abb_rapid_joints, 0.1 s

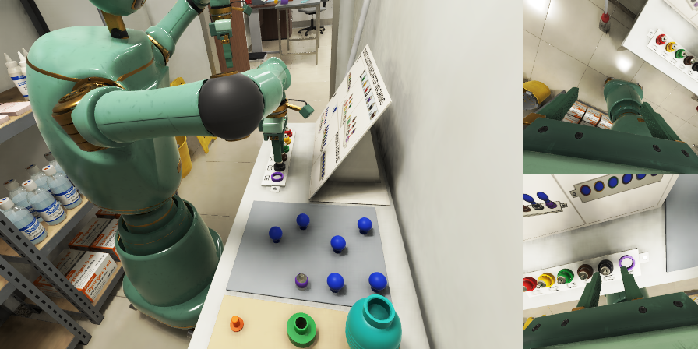R joints 116 33 -106 113 -114 93 -113, 478 -120 70, 1 0 -100, -30 -96 0, 35. L joints 144 58 -97 130 163 -119 113, 374 227 249, 0 0 -100, 0 -100 0, 110. Torso joints 195. Camera 410 -754 489, 2 79 -61, 99 -10 -11
T_ROB_R: MoveAbsJ [116.4,33.3,-105.6,112.9,-113.6,92.9,-112.6], vmax, fine, tool0;
T_ROB_R: g_MoveTo 34.9;
T_ROB_L: MoveAbsJ [144.2,57.8,-97.1,129.7,163.0,-119.4,113.2], vmax, fine, tool0;
T_ROB_L: g_MoveTo 110.0;
Set_torso [194.5];

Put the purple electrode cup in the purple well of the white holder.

T_ROB_R: MoveAbsJ [119.0,40.5,-106.8,115.8,-112.8,94.1,-116.5], vmax, fine, tool0;
T_ROB_R: g_MoveTo 36.9;
T_ROB_L: MoveAbsJ [144.2,57.7,-97.1,129.7,163.1,-119.4,113.2], vmax, fine, tool0;
